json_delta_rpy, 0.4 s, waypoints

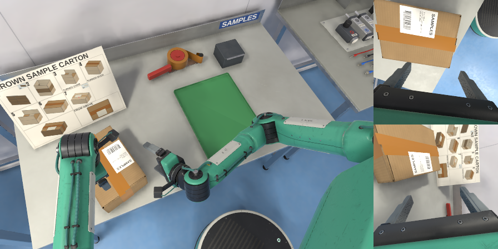R 603 33 229, 86 -8 -51, 50 -15 86, 100. L 702 181 249, 1 0 -100, -95 30 -1, 100. Base. Camera 384 248 1051, 22 -41 -88, -81 -58 7

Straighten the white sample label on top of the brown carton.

{"right": {"position": {"x": 3.2, "y": -5.8, "z": -1.4}, "rotation": {"roll": 0.0, "pitch": 0.0, "yaw": -0.1}}, "left": {"position": {"x": -4.9, "y": 12.6, "z": 9.9}, "rotation": {"roll": 0.0, "pitch": 0.5, "yaw": 0.0}}, "base": {"forward": -0.1, "left": -0.1, "turn_left": 0.0}}
